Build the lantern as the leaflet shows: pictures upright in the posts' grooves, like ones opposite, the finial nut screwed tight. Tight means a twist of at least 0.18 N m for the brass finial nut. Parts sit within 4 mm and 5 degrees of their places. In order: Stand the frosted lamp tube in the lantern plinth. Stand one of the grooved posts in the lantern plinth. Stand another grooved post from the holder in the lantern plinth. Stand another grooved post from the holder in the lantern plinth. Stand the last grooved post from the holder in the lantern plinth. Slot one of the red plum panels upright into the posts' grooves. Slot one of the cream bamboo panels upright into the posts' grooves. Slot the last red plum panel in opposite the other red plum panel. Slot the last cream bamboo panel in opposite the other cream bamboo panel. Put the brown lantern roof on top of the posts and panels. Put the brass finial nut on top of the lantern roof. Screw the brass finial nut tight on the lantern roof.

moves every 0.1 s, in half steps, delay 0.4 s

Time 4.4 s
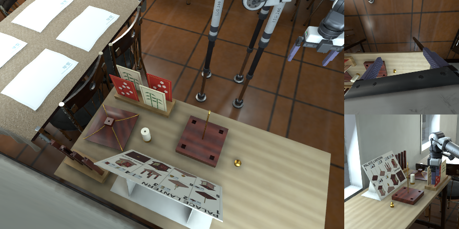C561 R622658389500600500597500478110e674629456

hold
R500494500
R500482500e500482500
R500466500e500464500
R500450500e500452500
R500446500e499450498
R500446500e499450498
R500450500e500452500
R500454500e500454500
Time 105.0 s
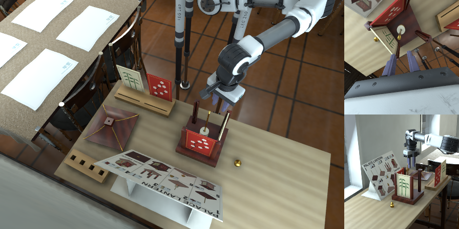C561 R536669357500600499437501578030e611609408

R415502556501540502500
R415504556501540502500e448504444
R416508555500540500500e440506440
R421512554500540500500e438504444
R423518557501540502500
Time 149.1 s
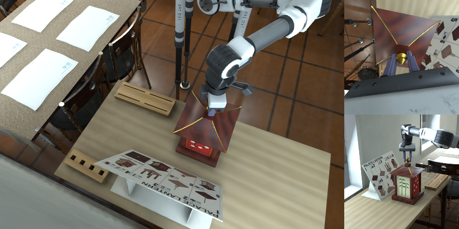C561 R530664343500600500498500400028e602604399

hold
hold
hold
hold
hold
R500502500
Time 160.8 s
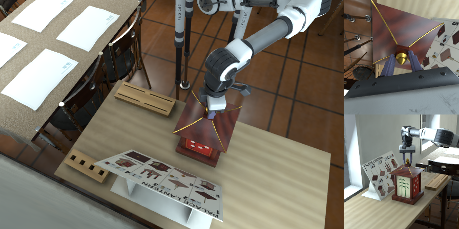C561 R530666343499600500505500400030e601603399

R500500500500538500500
R500500500500580500500
R500500500500608500500
R500500500500614500500e506538488
R500500500500614500500
R502500499500614500500
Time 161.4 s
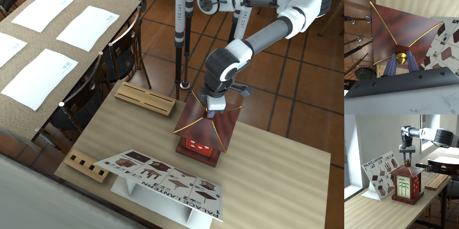C561 R530666343499600500478500402027e602605398

R502500499500616500500
R500500500500616500500
R499500498500616500500
R500500497500616500500
R500500497500614500500
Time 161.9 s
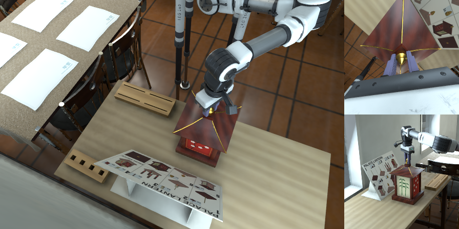C561 R530666344500600501409500458027e603613396

R499500498500614500500e497530490
R499500498500616500500
R499500498500616500500e499514496
R499500498500616500500e500488503
R499500498500616500500
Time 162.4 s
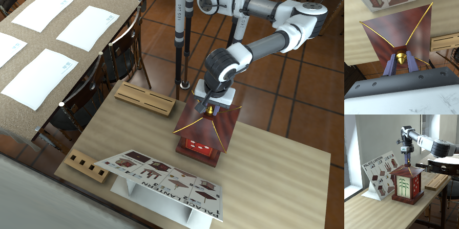C561 R530666344500600500417500555027e603620394

R499500498500614500500
R499500498500614500500e498504497
R497500500500616500500e500486503
R497498500500616500500
R498498501500616500500
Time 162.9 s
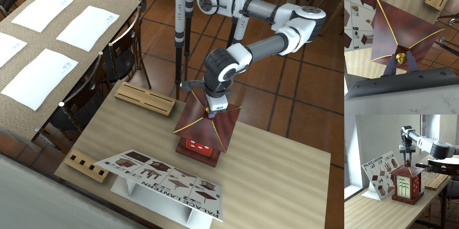C561 R530666343501600500514500599027e603622394

R500498500500616500500
R500498500500616500500e500488503
R500498500500614500500
R500498500500614500500
R498498501502612499500
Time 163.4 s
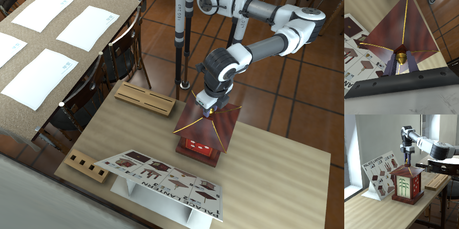C561 R530666343500600499592500539027e604623393

R500498500500580500500
R500498500500536500500
R500498500
hold
hold
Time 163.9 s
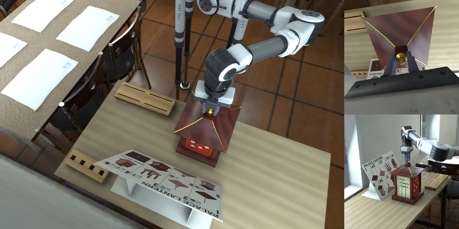C561 R530666343500600500588500453027e604625393

hold
hold
R500496500
hold
hold
R500496500500500500515
R500496500500500500510
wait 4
R500502500500484500500
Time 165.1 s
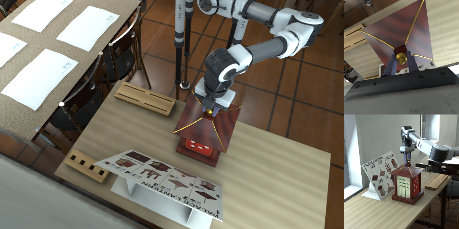C561 R530666343500600500584500447027e603625393

R500502500500442500500
R500500500500404500500
R500500500500386500500
R500500500500384500500
R500500500500386500500
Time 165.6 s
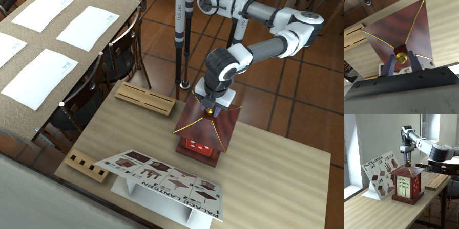C561 R530666343500600500589500454037e603624393

R501500502500386500500
R501500502500384500500
R501500502500384500500e496464508
R500500500500386500500
R500500500500386500500
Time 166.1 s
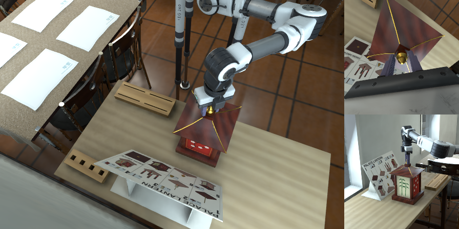C561 R530666343501600499587500549037e603617395

R499500498500384500500
R499500498500384500500
R502500499498386501500e499486506
R503500500498386501500e502500503
R501500502500384500500
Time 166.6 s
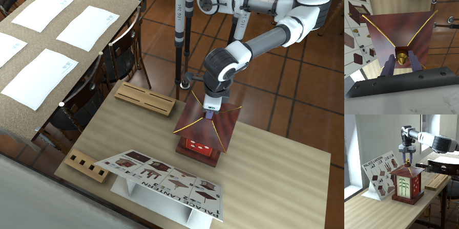C561 R530666343501600500503500600037e602609397

R500500500500384500500e499502498
R500498500499386498500e502504499
R500500500500386500500e500500500
R500500500500384500500e502504499
R500500500500384500500
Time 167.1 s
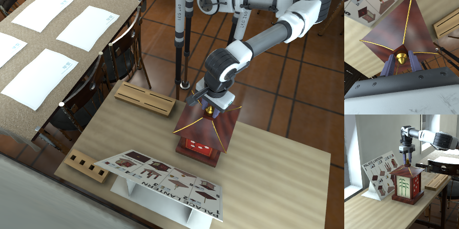C561 R530666343501600501411500546037e602606398

R500500500500386500500e503512498
R500500500500386500500e503506500
R500500500500384500500e501500502
R500500500499384498500e500500500
R500500500499386498500
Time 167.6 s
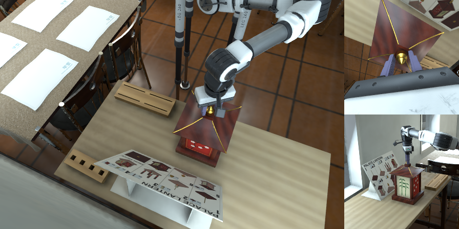C561 R530666343500600501410500457037e602607398

R498500501500402500500
R500500500500444500500
R500500500500480500500
R500500500
hold
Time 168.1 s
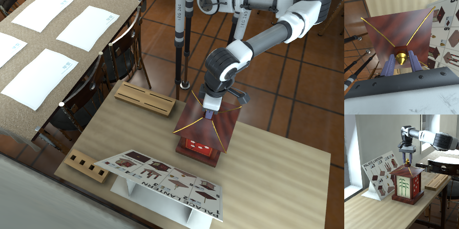C561 R530666343500600500489500401037e602605398

R500500500500502500463
hold
hold
hold
hold
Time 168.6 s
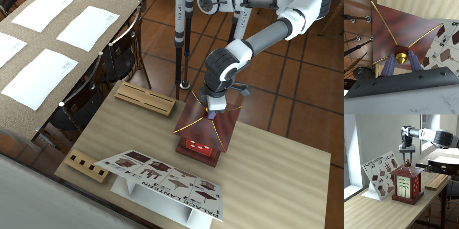C561 R530666343500600500505500400037e602604398

hold
R499500498500516500500
R499500498500558500500e507528493
R499500498500596500500
R499500498500614500500
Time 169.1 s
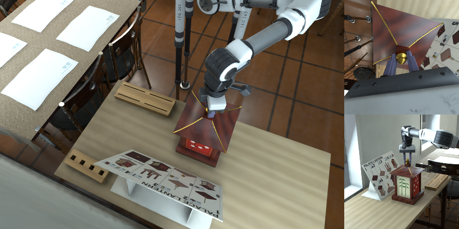C561 R530666343500600500504500400027e602604398

R499500498500616500500
R499500498501616502500
R500500500501616502500
R499500498500616500500
R499500498500616500500
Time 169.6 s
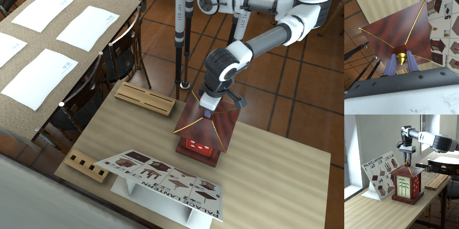C561 R530666343500600500433500425027e603612396

R499500498500616500500
R499500498500616500500
R499500498500616500500e499530491
R499500498500616500500
R499500498501614502500e502494503
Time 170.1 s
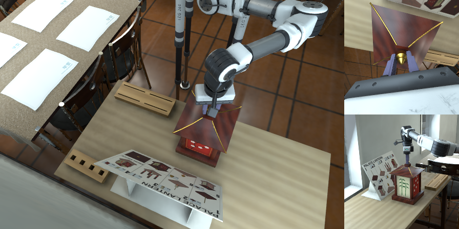C561 R530666343501600501404500529027e603618394

R499500498501614502500
R500500500500616500500
R499500498500616500500e502510499
R499500498501616502500e500486503
R500500500501616502500
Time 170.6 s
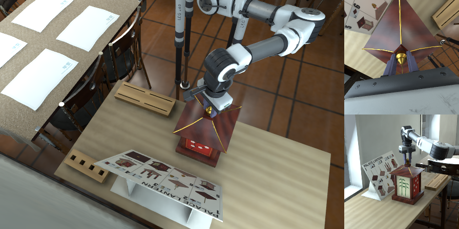C561 R530666343501600500474500597027e603621394

R500500500500616500500
R500500500500614500500
R500500500500614500500e498490501
R500500500500616500500
R500500500500616500500e501498502
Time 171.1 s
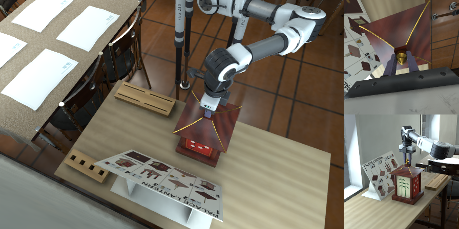C561 R530666343500600500562500578027e603622394

R500500500500616500500
R500500500500616500500
R500500500500598500500
R500500500500556500500
hold
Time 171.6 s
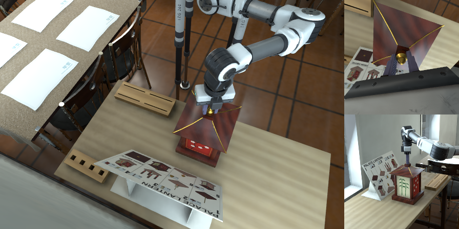C561 R530666343500600500598500478027e604623394

hold
R500500500500500500500
hold
R500500500500500500515
R500500500500500500510
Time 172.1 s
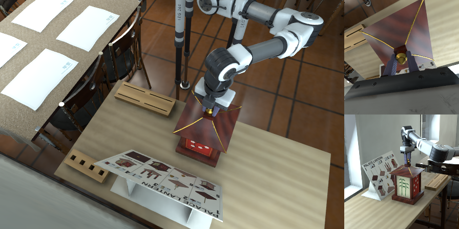C561 R530666343500600500584500446027e604625393

hold
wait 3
R500500500500484500500
R499500498500442500500
R499500498500404500500
R500500500500386500500
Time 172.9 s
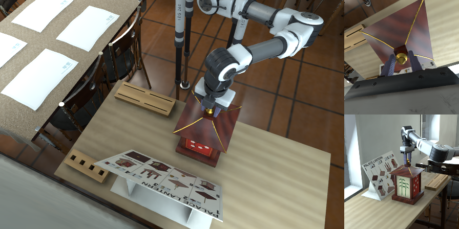C561 R530666343500600500584500446037e604625393

R501500502500384500500
R500500500500384500500
R500500500500386500500
R502500499500386500500
R500500500498384501500
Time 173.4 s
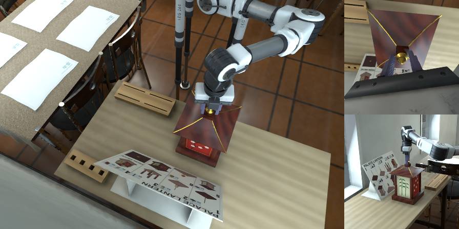C561 R530666343500600500598500520037e603621394

R500500500498384501500
R500500500500386500500
R500500500500386500500
R500500500500384500500
R500500500500384500500
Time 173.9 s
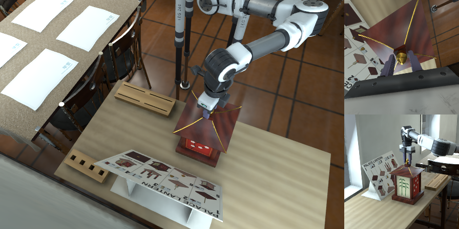C561 R530666343500600500534500594037e603614396

R500498500500384500500e497478507
R500498500500386500500e503504500
R501500502500386500500
R500502500500384500500e501500502
R500500500500384500500e503504500
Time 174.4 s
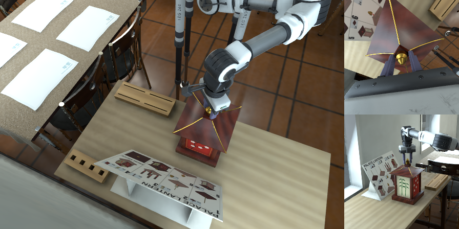C561 R530666343501600500446500584037e602607397

R500498500500386500500
R500498500500386500500e503504500
R500500500499384498500e500502500
R500500500499384498500e498496501
R500500500500384500500e500502500
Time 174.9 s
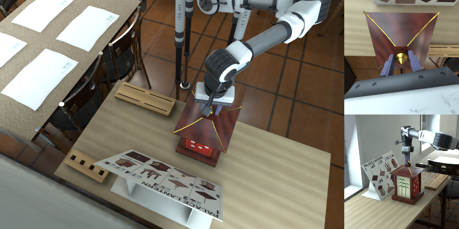C561 R530666343500600501401500487037e602607398

R500500500500386500500
R500502500500386500500e496482505
R500500500500402500500
R500500500500442500500
hold
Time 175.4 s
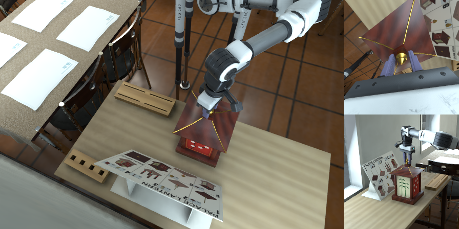C561 R530666343500600500459500409037e602607398

hold
hold
hold
hold
R498502501
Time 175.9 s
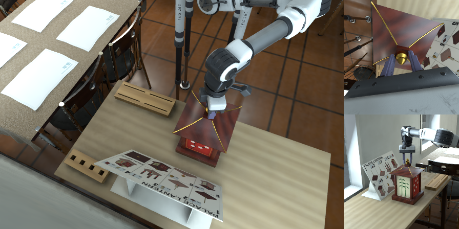C561 R530666343500600500504500400037e601603399

hold
hold
hold
R500500500500500500463
hold
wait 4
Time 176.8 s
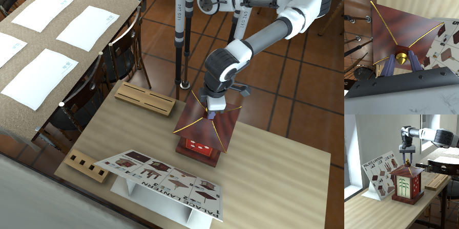C561 R530667343500600500504500400037e601603399

R500500500500518500500
R500500500500558500500
R500500500500596500500
R500500500500612500500
R500500500500614500500
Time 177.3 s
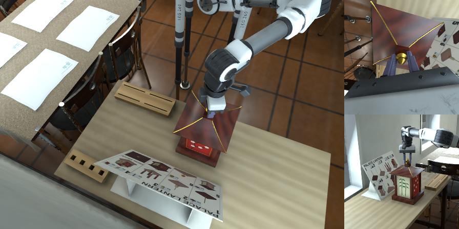C561 R530667343500600500495500400028e601603399

R500500500500614500500e505536489
R499500498500616500500
R499500498500616500500
R499500498500616500500
R499500498500614500500
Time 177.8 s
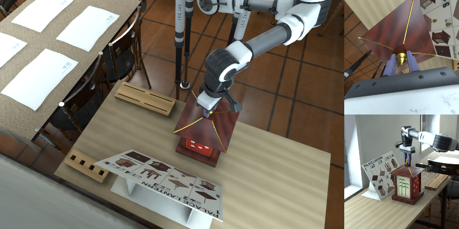C561 R530667343500600500414500449028e603611396

R499500498500614500500
R499500498500616500500
R499500498500616500500
R499500498500616500500
R499500498500614500500e499500498
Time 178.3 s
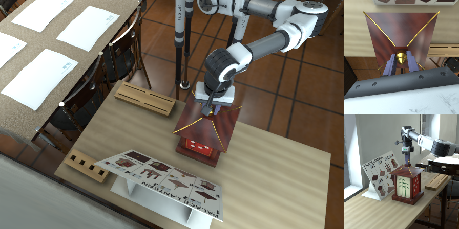C561 R530667344500600500407500538028e604618395

R499500498500614500500
R499500498500616500500
R499500498500616500500
R499500498500616500500e497494500
R499500498500614500500e497480502
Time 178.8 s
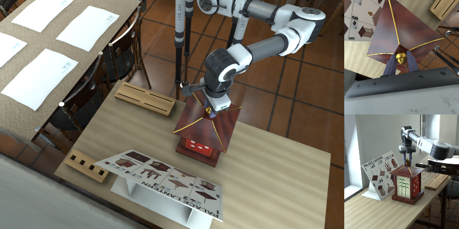C561 R530667343500600500484500599028e604621394

R499500498500614500500
R500500500500616500500
R500498500500616500500e502510499
R500498500500616500500e500486503
R500498500500614500500
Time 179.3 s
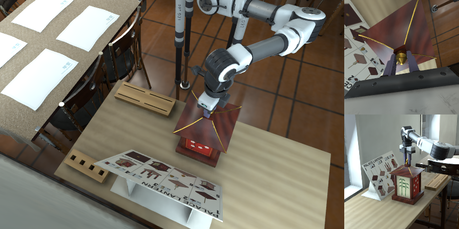C561 R530667343500600500582500557028e604622394

R498498501500614500500
R498498501500598500500
R498498501500558500500
R500498500
hold
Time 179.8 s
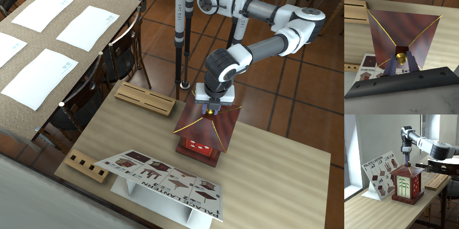C561 R530667343500600500592500460028e604623394

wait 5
R500496500500500500515
R500496500500500500509
hold
hold
hold
hold
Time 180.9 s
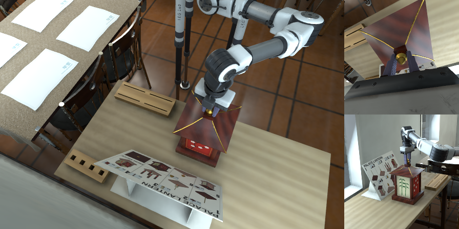C561 R530667343500600500584500446028e604624393

R500502500500482500500
R500502500500442500500
R500500500500404500500
R500500500500388500500
R500500500500384500500
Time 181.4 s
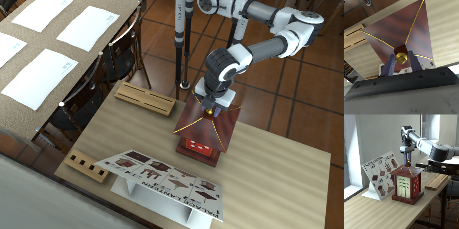C561 R530666343500600500587500450037e604624393

R501500502500384500500
R501500502500386500500
R500500500500386500500
R500500500500384500500
R499500498500384500500
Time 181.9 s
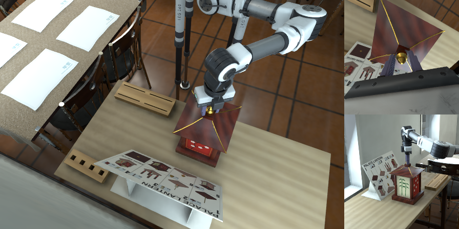C561 R530666343500600500587500549037e603618395

R500500500500386500500
R500500500498386501500
R500502500498384501500e496464512
R500500500500384500500e497480507
R500500500500384500500e501498502
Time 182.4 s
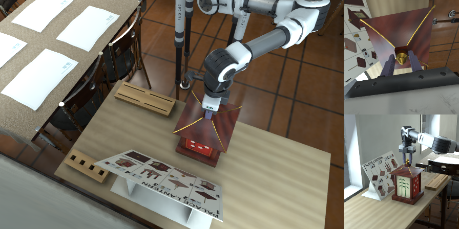C561 R530667343501600500504500600037e602611396

R500500500500386500500
R501500502500386500500e503502500
R501498502500386500500e503504500
R498500501500384500500e502506499
R500500500500384500500e500502500
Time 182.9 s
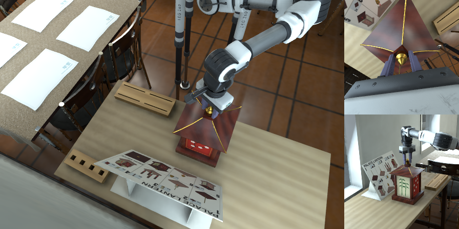C561 R530667343500600500422500563037e602606397

R500498500500384500500
R500498500500386500500e503504500
R500498500500386500500e502506499
R500500500500384500500e500500500
R500500500500384500500e500502500
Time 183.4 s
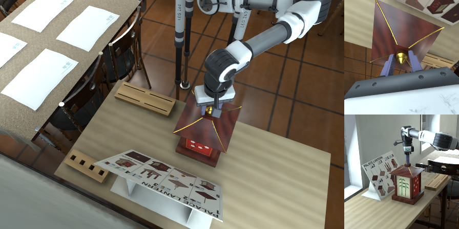C561 R530666343500600501410500457037e602606398

R500500500500386500500
R500502500500402500500e497488502
R500500500500444500500
R499500498500482500500
hold
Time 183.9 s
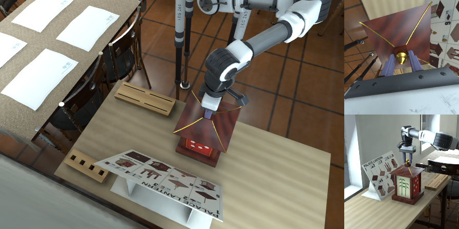C561 R530666343499600500479500402037e602607398

R500500500
R500500500500500500500
R500500500500500500463
hold
hold
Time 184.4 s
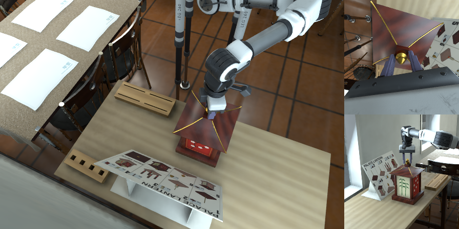C561 R530666343499600500504500400037e602605398

hold
R500500500
hold
R500500500500502500500
R500500500500536500500
R500500500500580500500
R500500500500608500500
R500500500500614500500
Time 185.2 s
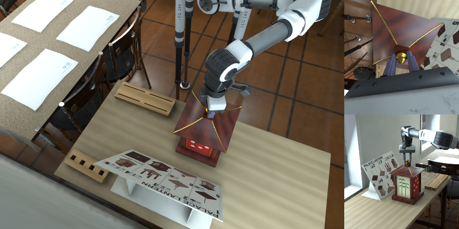C561 R530666343500600500504500400028e602605398

R500500500500616500500
R500500500500616500500
R500500500500616500500e504534492
R500502500500614500500
R500502500500614500500
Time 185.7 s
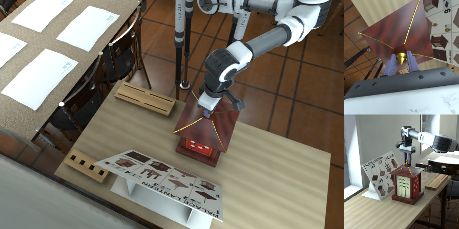C561 R530666343500600501419500441028e603612396

R500502500500616500500
R500500500500616500500
R500500500500616500500
R500500500500616500500
R500500500500616500500e497494500
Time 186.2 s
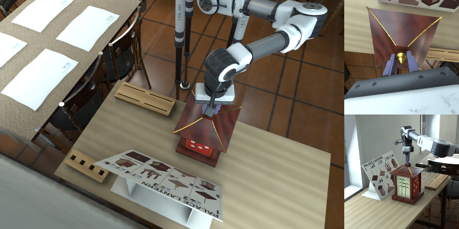C561 R530666343500600500407500538028e603619394

R500500500500614500500
R498500501500614500500
R498500501500616500500e499504498
R498502501500616500500e500486503
R500502500500616500500
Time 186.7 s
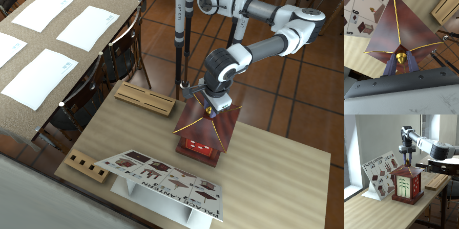C561 R530667343500600500484500599028e604621394

R500502500500616500500
R500502500500616500500
R498502501500614500500e498490501
R500502500500592500500
R500500500500474500500e502512499
